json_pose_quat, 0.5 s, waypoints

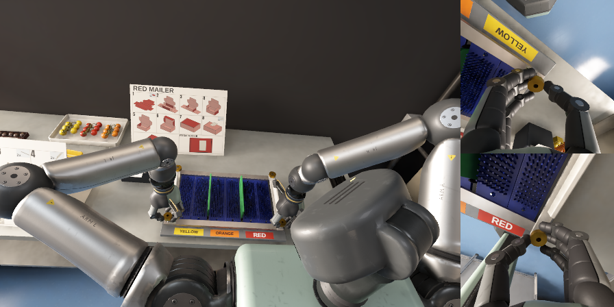R 390 -61 54, 2 -1 -100, 51 -86 2, 23, tips 0 -19 145, 23 12 145, 0 22 148, -23 11 145. L 397 335 54, 1 1 -100, -51 86 0, 23, tips 0 19 145, 23 -12 145, 0 -22 147, -23 -11 145. Base. Camera -83 214 806, 73 -9 -68, -2 -99 11
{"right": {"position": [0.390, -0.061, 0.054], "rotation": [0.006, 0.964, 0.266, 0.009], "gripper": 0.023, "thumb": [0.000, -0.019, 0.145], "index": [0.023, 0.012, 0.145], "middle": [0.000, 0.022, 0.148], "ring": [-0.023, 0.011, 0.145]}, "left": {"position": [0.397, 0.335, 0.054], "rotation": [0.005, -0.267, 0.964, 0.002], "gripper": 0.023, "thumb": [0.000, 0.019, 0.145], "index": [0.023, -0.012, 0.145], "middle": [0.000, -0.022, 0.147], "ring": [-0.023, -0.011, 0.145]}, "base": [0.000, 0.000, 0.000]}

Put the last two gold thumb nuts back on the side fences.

{"right": {"position": [0.390, -0.061, 0.051], "rotation": [0.006, 0.964, 0.266, 0.008], "gripper": 0.008, "thumb": [0.000, -0.014, 0.144], "index": [0.023, 0.013, 0.146], "middle": [0.000, 0.011, 0.145], "ring": [-0.023, 0.012, 0.146]}, "left": {"position": [0.397, 0.334, 0.052], "rotation": [0.000, -0.265, 0.964, -0.001], "gripper": 0.008, "thumb": [0.000, 0.013, 0.143], "middle": [0.000, -0.010, 0.143], "ring": [-0.023, -0.014, 0.146]}}
